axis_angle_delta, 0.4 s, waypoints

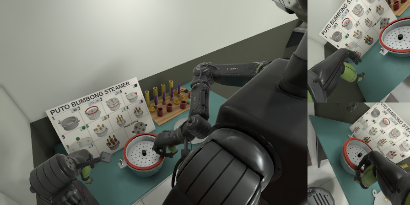R 287 107 894, 4 9 -100, 88 47 8, 0, tips 18 34 107, 19 52 107, 7 46 63, -10 43 56, -22 42 51. L 370 367 971, 0 0 -100, -93 36 0, 36, tips 15 -21 124, 24 -72 125, 7 -72 125, -10 -40 66, -21 -39 60. Base. Camera 11 356 1470, 61 -49 -62, -66 -75 -6

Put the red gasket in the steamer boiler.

right position: 0.1 0.2 0.0; thumb: 0.0 0.6 -0.3; index: 0.2 -0.7 -0.5; middle: 0.0 0.0 0.0; ring: 0.0 -0.1 0.0; little: 0.0 0.0 0.0
left position: 0.0 0.0 0.0; gripper: 3.6; thumb: 0.0 0.0 0.0; middle: 0.0 0.0 0.0; ring: 0.0 0.0 0.0; little: 0.0 0.0 0.0
base: 0.0 0.0 0.0
